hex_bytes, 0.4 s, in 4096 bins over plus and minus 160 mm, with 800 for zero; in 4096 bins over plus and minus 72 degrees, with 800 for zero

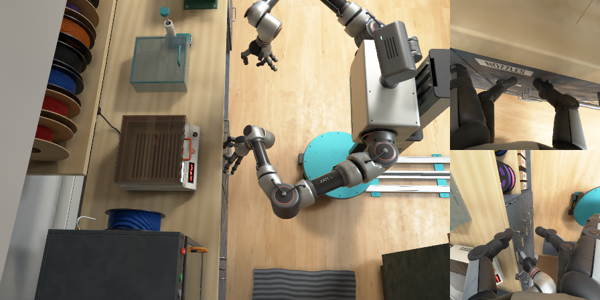R 36 1281 876, -26 97 0, 96 26 -3, 36, tips 0 -28 145, 23 101 130, 0 26 147, -23 99 133. L -99 1511 553, -74 67 2, -9 -13 99, 26, tips 0 23 145, 23 -98 133, 0 -21 147, -23 -101 131. Base. Camera 2313, -6 94 35, 100 7 0

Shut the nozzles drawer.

800800800800800800B7280080080080080080080080080080080080085E813866800800800C78800800800800800800800800800800800800800800800
